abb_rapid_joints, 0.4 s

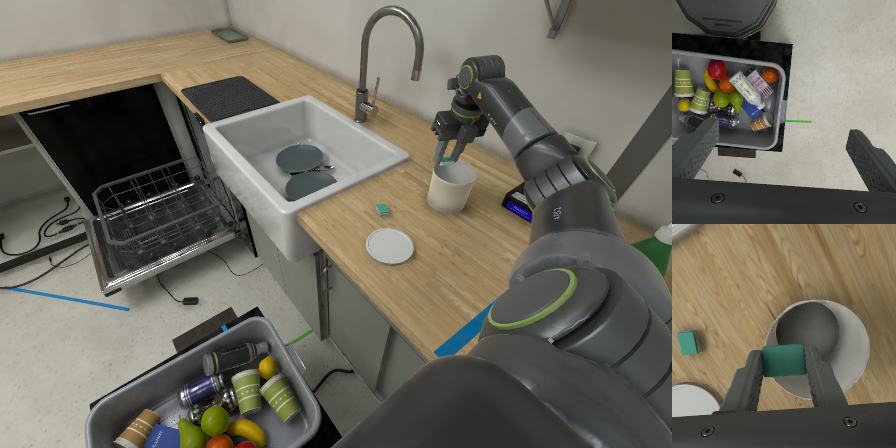R joints 30 70 62 -120 98 4, 498 -676 146, 15 -5 -99, -41 -91 -1, 35. L joints -2 145 139 -49 50 -146, 311 319 260, 0 0 -100, 0 100 0, 110. Torso joints 771. Camera 120 -51 575, 57 -43 -70, -60 -80 0
T_ROB_R: MoveAbsJ [30.1,69.5,61.8,-119.5,98.3,4.2], vmax, fine, tool0;
T_ROB_R: g_MoveTo 35.2;
T_ROB_L: MoveAbsJ [-2.3,144.7,139.3,-49.1,49.9,-145.6], vmax, fine, tool0;
T_ROB_L: g_MoveTo 110.0;
Set_torso [770.5];

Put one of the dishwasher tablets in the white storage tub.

T_ROB_R: MoveAbsJ [31.5,70.3,56.8,-121.2,98.5,2.4], vmax, fine, tool0;
T_ROB_R: g_MoveTo 0.7;
T_ROB_L: MoveAbsJ [-2.3,144.5,139.3,-49.2,50.0,-145.6], vmax, fine, tool0;
